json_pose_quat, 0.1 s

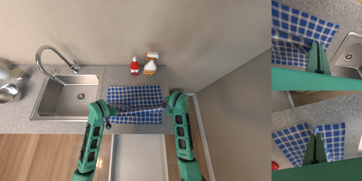R 398 -215 252, 4 -1 -100, -100 -5 -4, 2. L 351 170 270, 4 0 -100, -2 100 0, 2. Base. Head 0 69. Camera 256 0 973, 36 0 -93, 0 -100 0
{"right": {"position": [0.398, -0.215, 0.252], "rotation": [0.011, -0.724, 0.689, -0.016], "gripper": 0.002}, "left": {"position": [0.351, 0.170, 0.270], "rotation": [0.021, -0.009, 1.000, -0.001], "gripper": 0.002}, "base": [0.000, 0.000, 0.000], "head": [-0.002, 1.201]}

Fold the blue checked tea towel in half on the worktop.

{"right": {"position": [0.427, -0.211, 0.288], "rotation": [0.020, -0.721, 0.692, -0.025], "gripper": 0.000}, "left": {"position": [0.387, 0.174, 0.312], "rotation": [0.034, -0.005, 0.999, -0.001], "gripper": 0.000}}
